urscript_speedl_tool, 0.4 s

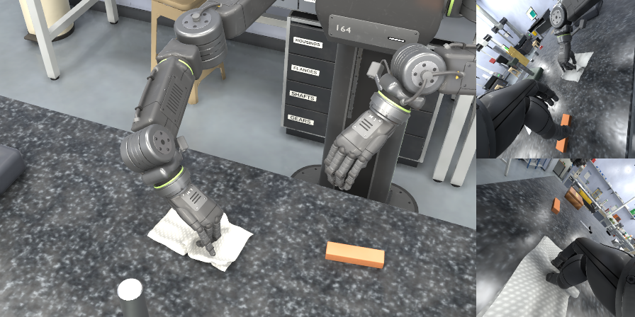R -60 823 653, 1 100 -1, 86 -1 -51, 1, tips 12 28 105, 18 42 105, 3 42 105, -11 38 102, -23 75 92. L 182 688 682, 0 100 0, 85 0 53, 49, tips 13 -8 104, 18 -70 105, 3 -70 105, -10 -70 102, -23 -72 92. Camera 836, 0 70 72, 100 0 0

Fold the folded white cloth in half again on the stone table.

speedl(in_tool([0.000, 0.005, -0.028, -0.09, 0.00, 0.02]), a=5) # right
rq_move(255) # right
set_thumb([0.002, 0.035, -0.019]) # right
set_index([-0.003, -0.021, -0.011]) # right
set_middle([0.002, -0.012, -0.007]) # right
set_ring([0.000, 0.000, 0.000]) # right
set_little([-0.001, -0.003, 0.000]) # right
speedl(in_tool([0.000, 0.000, 0.000, 0.00, 0.00, 0.00]), a=5) # left
rq_move(99) # left
set_thumb([0.000, 0.000, 0.000]) # left
set_index([0.000, 0.000, 0.000]) # left
set_middle([0.000, 0.000, 0.000]) # left
set_ring([0.000, 0.000, 0.000]) # left
set_little([0.000, 0.000, 0.000]) # left
